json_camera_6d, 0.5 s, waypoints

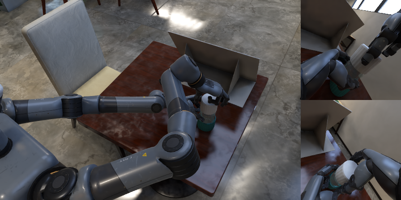R 235 6 1008, 7 66 75, 99 2 -11, 85, tips 17 -4 123, 28 97 125, 6 97 125, -13 42 62. L 238 56 1071, 71 65 -28, -70 57 -43, 58, tips 17 -10 124, 27 -85 125, 6 -85 125, -13 -42 56. Camera 1692, -7 -65 -75
{"right": {"position": [0.235, 0.006, 1.008], "rotation": [0.085, -0.753, 0.652, 0.994, 0.019, -0.108], "gripper": 0.085, "thumb": [0.017, -0.004, 0.123], "index": [0.028, 0.097, 0.125], "middle": [0.006, 0.097, 0.125], "ring": [-0.013, 0.042, 0.062]}, "left": {"position": [0.238, 0.056, 1.071], "rotation": [0.122, -0.500, -0.857, -0.698, 0.571, -0.432], "gripper": 0.058, "thumb": [0.017, -0.010, 0.124], "index": [0.027, -0.085, 0.125], "middle": [0.006, -0.085, 0.125], "ring": [-0.013, -0.042, 0.056]}}

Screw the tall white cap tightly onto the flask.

{"right": {"position": [0.235, 0.004, 1.007], "rotation": [-0.816, -0.397, 0.421, 0.575, -0.641, 0.509], "gripper": 0.083, "thumb": [0.017, -0.004, 0.124], "index": [0.028, 0.097, 0.125], "middle": [0.006, 0.097, 0.125], "ring": [-0.013, 0.040, 0.067]}, "left": {"position": [0.238, 0.056, 1.071], "rotation": [0.124, -0.501, -0.856, -0.698, 0.569, -0.434], "gripper": 0.043, "thumb": [0.021, -0.047, 0.116], "index": [0.026, -0.066, 0.123], "middle": [0.006, -0.067, 0.121], "ring": [-0.013, -0.042, 0.056]}}
